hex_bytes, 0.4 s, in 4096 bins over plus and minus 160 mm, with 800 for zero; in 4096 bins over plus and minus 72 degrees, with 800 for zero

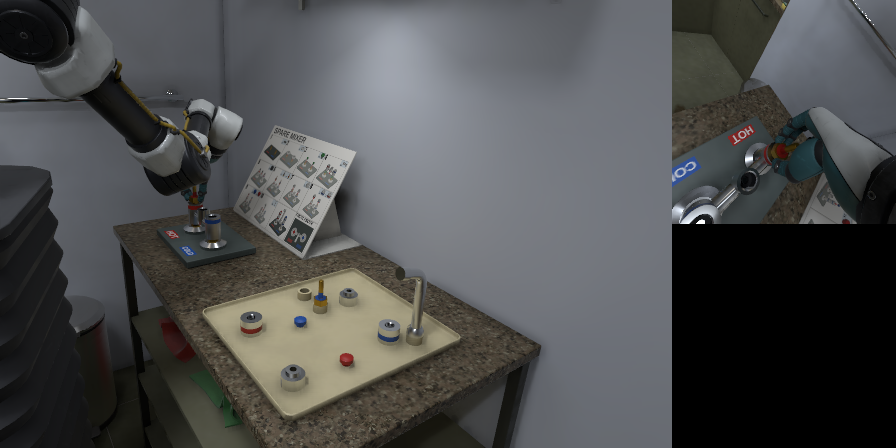R -357 393 1191, 1 100 0, -87 1 49, 21, tips 14 26 124, 24 61 125, 7 63 126, -10 40 60, -21 39 54. Base. Camera 512, 2 36 93, 100 -5 0

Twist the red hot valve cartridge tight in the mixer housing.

80B80E7FB7FC805C9BEFB8158547DA7F87D37F27F87D37E580180B7F17FC80E7E2800800800
